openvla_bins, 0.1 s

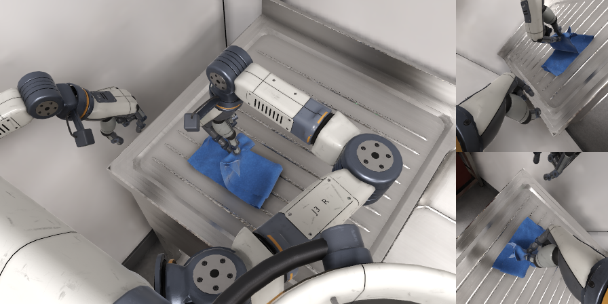R 9 -9 876, 44 68 59, -68 -18 71, 0, tips 15 40 125, 18 54 126, 7 45 62, -10 43 56, -22 42 51. L -206 -38 895, 5 52 85, -80 53 -28, 17, tips 15 -24 124, 15 -69 125, 7 -44 75, -10 -40 66, -21 -39 59. Camera 846, -5 -51 -86

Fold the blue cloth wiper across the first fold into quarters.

141 130 115 134 121 132 0 128 128 128 128 128 128 128 128 128 128 128 128 128 128 128 128 128 128 128 128 128 47 128 128 128 128 128 128 128 128 128 128 128 128 128 128 128
